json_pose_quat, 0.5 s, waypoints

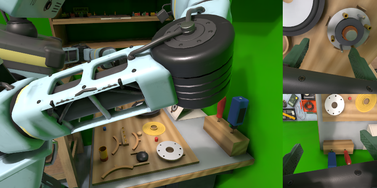R 504 -191 376, 0 0 -100, 0 100 0, 110. L 427 237 100, 0 -1 -100, -100 0 0, 76. Base. Camera 175 -578 505, 37 83 -42, 91 -42 -3
{"right": {"position": [0.504, -0.191, 0.376], "rotation": [0.001, 0.000, 1.000, 0.001], "gripper": 0.110}, "left": {"position": [0.427, 0.237, 0.100], "rotation": [0.003, 0.707, -0.707, 0.002], "gripper": 0.076}, "base": [0.000, 0.000, 0.000]}

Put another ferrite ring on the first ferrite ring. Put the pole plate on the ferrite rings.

{"right": {"position": [0.504, -0.191, 0.377], "rotation": [0.000, 0.000, 1.000, 0.000]}, "left": {"position": [0.426, 0.237, 0.100]}, "base": [-0.030, 0.030, 0.163]}
